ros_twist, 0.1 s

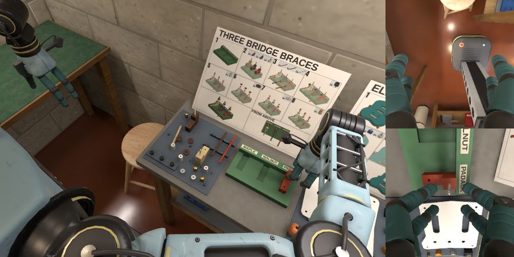R 515 -463 933, 0 0 -100, 100 -2 0, 34, tips 19 -25 130, 19 26 131, -19 25 131, -19 -25 131. L 318 249 1047, 0 0 -100, 0 -100 0, 112, tips 19 66 131, 19 -66 131, -19 -66 131, -19 66 131. Base. Camera 93 -344 1553, 51 29 -81, 52 -86 2

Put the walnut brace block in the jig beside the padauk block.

right_twist: {linear: {x: 0.027, y: 0.210, z: 0.074}, angular: {x: 0.00, y: 0.00, z: 0.00}}
right_gripper: {position: 0.034}
right_thumb: {thumb_x: 0.000, thumb_y: 0.000, thumb_z: 0.000}
right_index: {index_x: 0.000, index_y: 0.000, index_z: 0.000}
right_middle: {middle_x: 0.000, middle_y: 0.000, middle_z: 0.000}
right_ring: {ring_x: 0.000, ring_y: 0.000, ring_z: 0.000}
left_twist: {linear: {x: 0.000, y: 0.000, z: 0.000}, angular: {x: 0.00, y: 0.00, z: 0.00}}
left_gripper: {position: 0.112}
left_thumb: {thumb_x: 0.000, thumb_y: 0.000, thumb_z: 0.000}
left_index: {index_x: 0.000, index_y: 0.000, index_z: 0.000}
left_middle: {middle_x: 0.000, middle_y: 0.000, middle_z: 0.000}
left_ring: {ring_x: 0.000, ring_y: 0.000, ring_z: 0.000}
cmd_vel: {linear: {x: 0.000, y: 0.000}, angular: {z: 0.00}}
